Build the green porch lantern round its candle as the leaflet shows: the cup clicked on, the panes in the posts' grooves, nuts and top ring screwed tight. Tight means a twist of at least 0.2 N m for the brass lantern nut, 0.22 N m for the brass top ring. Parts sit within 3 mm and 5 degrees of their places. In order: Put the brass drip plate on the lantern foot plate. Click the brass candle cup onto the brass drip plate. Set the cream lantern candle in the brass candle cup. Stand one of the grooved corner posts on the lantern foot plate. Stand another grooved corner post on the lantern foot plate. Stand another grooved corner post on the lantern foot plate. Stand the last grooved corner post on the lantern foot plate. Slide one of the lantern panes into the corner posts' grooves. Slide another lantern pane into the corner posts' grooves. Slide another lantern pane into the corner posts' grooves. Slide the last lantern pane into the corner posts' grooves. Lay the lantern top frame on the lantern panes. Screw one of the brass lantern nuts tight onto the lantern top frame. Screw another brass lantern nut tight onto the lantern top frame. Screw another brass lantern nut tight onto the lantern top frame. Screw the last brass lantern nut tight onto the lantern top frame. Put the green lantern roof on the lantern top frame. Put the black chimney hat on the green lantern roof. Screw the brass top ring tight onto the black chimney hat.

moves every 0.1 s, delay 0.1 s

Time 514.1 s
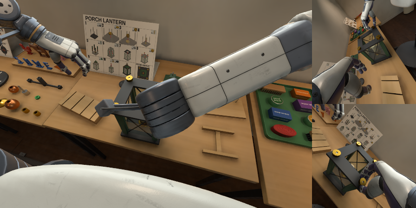C555 R498592304500600500502500600015t510531623i524561624m506561624r491540559l479540554e577524301 L426586346500600500400500499044t515483624i524423625m506424625r490460566l479461559e365550279 E514555

R499499502500520500500t511527489i498491497m499489496e479496503
R499499502500520500500t512526490i498492497r499501499l500501499
R499499502500520500500t513524491i498493497m500490495r499501499l500501499
R499499502500519500500t515523492i498494498m500490496
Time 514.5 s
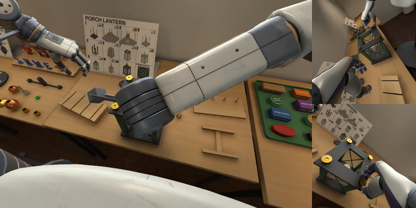C555 R498592304500600500532500595015t507531623i524560624m506562625r490541557l478541552e567524303 L426586346500600500400500499044t515483624i524423625m506424625r490460566l479461559e365550279 E514555

R499499502500514500500r500501499l500501499
R498499502501510500500t517523492r500501499
R498499502501508500500t518522492m499491496r500502499
R498499502500507500500
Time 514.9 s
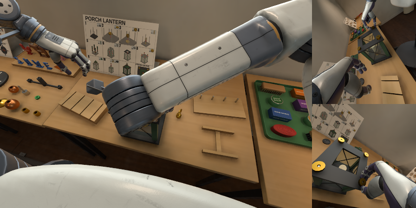C555 R498592304500600501546499589014t507531623i524561624m506561624r490542556l478542551e563524303 L426586346500600500400500499044t515483624i524423625m506424625r490460566l479461559e365550279 E514555

R498499502500507501500t519521493m499492497
R498499502500507501500t512514496i499495498m500495498
R498499503500505500500t503503500i500499500m500499500r500499500
Rt500498500i500501500m501502500
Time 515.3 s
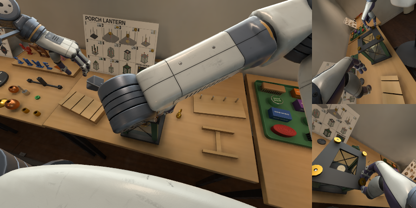C555 R498592304500600500552500585014t506531623i524562624m505560624r490543556l478542551e562524303 L426586346500600500400500499044t515483624i524423625m506424625r490460566l479461559e365550279 E514555

R497499502t501497500i500504500m500504500
Rt503493500i500507500m500508500r500500501l500500501
Rt508492501i500508501m500510501r500499504l500498504
Rt509493501r500499503l500499503
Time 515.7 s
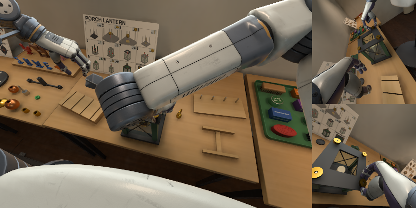C555 R498592304500600500553500585026t507525623i524567624m506566624r490542557l478542551e561524303 L426586346500600500400500499044t515483624i524423625m506424625r490460566l479461559e365550278 E514555

Rt506498501m501503501r500499506l501498505
R501500500500493500500l500500503
R501501500500473500500r500500504l500500503
R501501500500453500500t501501500r500500502l500500502e542497492
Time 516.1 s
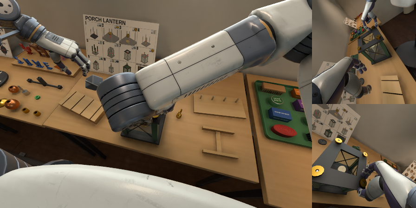C555 R498592304500600500546500589034t514521624i524571625m506571625r490541563l478540557e562524303 L426587346500600500400500499044t515483624i524423625m506424625r490460566l479461559e365550278 E514555

R502500499500444500500r500500502
R502499499500449501500r500499502l501499502
R501499499500469501500
R500499500500488501500
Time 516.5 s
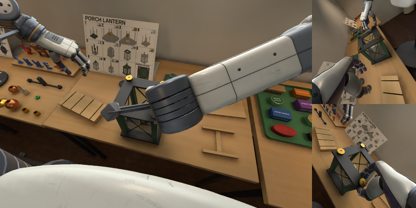C555 R498591304500600500478500598034t515522624i524571625m507571625r490540565l478539559e581525299 L426586346500600500400500499044t515483624i524423625m506424625r490460566l479461559e365550279 E514555

hold
R499500500t500508500i500492500m500491500
Rt501504499i500498499m500498499
Rt500501500i500498500m500498500
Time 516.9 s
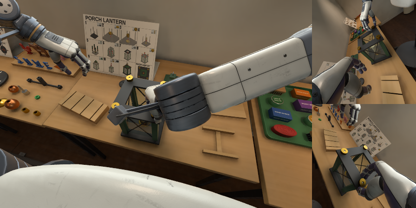C555 R498591304500600500474500596026t515525624i524567626m507567626r490540566l479539559e585526298 L426586346500600500400500499044t515483624i524423625m506424625r490460566l479461559e366550278 E514555

Rt500499500i500495500m500495500
Rt500498500i500497500m500496500
Ri500495500m500495500
Rt500508499i499497499m500497499
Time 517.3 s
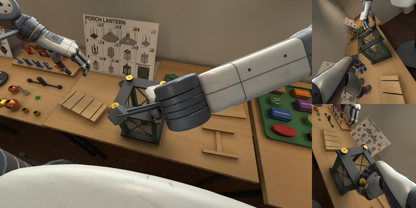C555 R498591304499600500474500597023t515524624i524563625m507563625r490540566l479539559e585526298 L426586346500600500400500499044t515483624i524423625m506424625r490460566l479461559e365550278 E514555

Rt500500501i500499500m500499500
Rt500504500m500498500
Rt501509498i499495499m499495498r500501499l500500499
Rt502523492i498489496m499489495r500500497l500500498
Rt503532487i497484494m499485492l501500497
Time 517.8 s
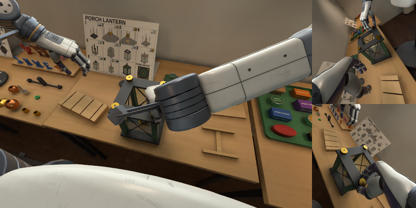C555 R498591304499600500474500597019t515527624i524562625m506561625r490540565l479539559e585526298 L426586346500600500400500499044t515483624i524423625m506424625r490460566l479461559e365550278 E514555

R500500500500502500500t503530488r500500497
R499499500500509500500t503531488i497483494m499485494r500500497l501501497
R499499500500516500500t503529488i498483494m499486494r500500497
R499500501500519499500t504528489i498484494r500500497l500500498e476492505
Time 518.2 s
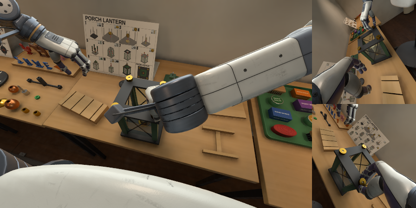C555 R498591304499600500485500599016t513529624i523560625m505559625r490540561l479540555e581526300 L426586346500600500400500499044t515483624i524423625m506424625r490460566l479461559e365550278 E514555

R499500500500519499500t506526490i498486495m500488494r500500497l500500498
R499500500500519500500t507523492i497489496m501489495l500500498
R499500501500519500500t508520494i498491497m501490496r500501498l500501498
R499500501500520500500t510518495m500491496
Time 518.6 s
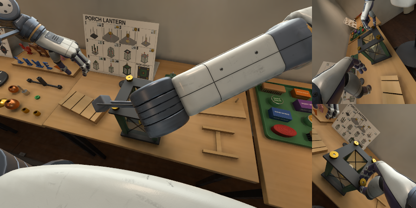C555 R498591304500600500512500599015t509529623i524559625m507560625r491540558l479540552e572524301 L426586346500600500400500499044t515483624i524423625m506424625r490460566l479461559e365550278 E514555

R499500500500520500500t511517495i498493497l500501499
R499500500500520500500t512516496i498494498m499492497r499501499l500501499
R498500500500518500500t513516496
R498500500500513500500t514517495m500490496r499501499l500501499
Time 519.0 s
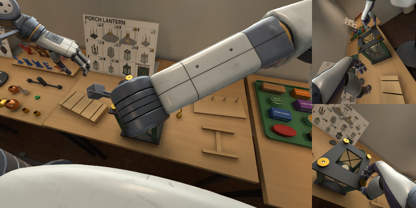C555 R498591304500600501538499592016t508529623i523559625m506561625r490541557l478541551e565524303 L426586346500600500400500499044t515483624i524423625m506424625r490460566l479461559e365550278 E514555

R498500500499509500500t516518496i499493498r500502499
R498500501499507500500
R497500501500507500500t517517495i498492497
R497500501500507500500t516516495m499491496
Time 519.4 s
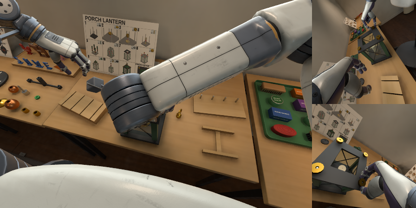C555 R498591304500600500547500588015t508529624i524559625m507560625r490543556l478542551e563524303 L426586346500600500400500499044t515483624i524423625m506424625r490460566l479461559e365550279 E514555

R497500501500507501500t511510497i498495498m499494497
Rt503503500i500499500m500499500
Rt499499500i500502500m501501500
Rt496498500i501504500m501503500
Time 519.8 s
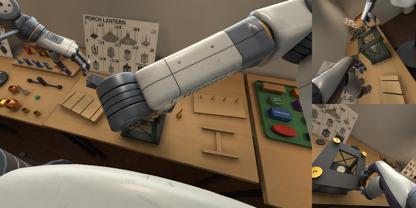C555 R498591304500600501553500585019t510527624i524560625m506562626r490543556l478542551e562525304 L426586346500600500400500499044t515483624i524423625m506424625r490460566l479461559e365550278 E514555

Rt498495499i500508500m500507499r500499501l500500501
Rt503492500i500510500m500510499r500498503l500498504
Rt505495500r500498506l500499503
Rt505499501m500504500r500500505l500499504
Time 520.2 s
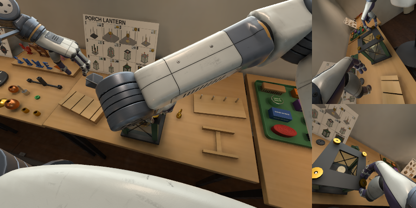C555 R498591304499600501553500585035t511520624i524570625m507572625r490541559l478541554e562525303 L426586346500600500400500499044t515483624i524423625m506424625r490460566l479461559e365550278 E514555

R500500500500493500500r500499503
R500500500500473500500t502502500m500499500r500500502l501498504e522495496
R501500500500453500500r500500502
R503500499500444500500t501501500r500500502l501499503
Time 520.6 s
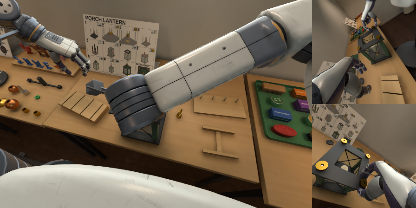C555 R498591304499600500531500595034t514522624i524571625m507572625r490541563l478539557e566524303 L426586346500600500400500499044t515483624i524423625m506424625r490460566l479461559e366550278 E514555

R503500499500449500500r500500502e556508487
R502500500501469500500r500500502
R499499500r500500502
Rr500499501
